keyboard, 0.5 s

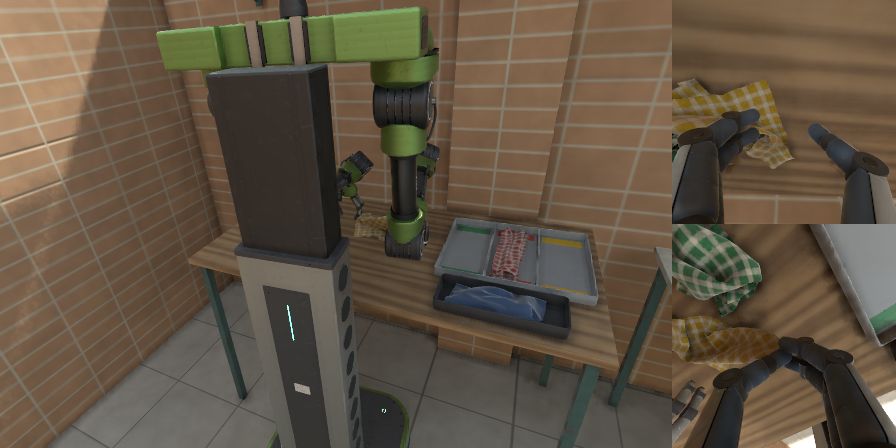R 218 621 1250, 0 100 0, 54 0 -84, 0, tips 0 0 140, 12 2 143, -12 5 145. L -1 683 1371, 4 99 9, -88 -1 47, 53, tips 0 35 146, 12 -35 146, -12 -35 147. Base. Camera 771, -4 47 88, 100 8 0

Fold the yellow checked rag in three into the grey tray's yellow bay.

L> f1 x1
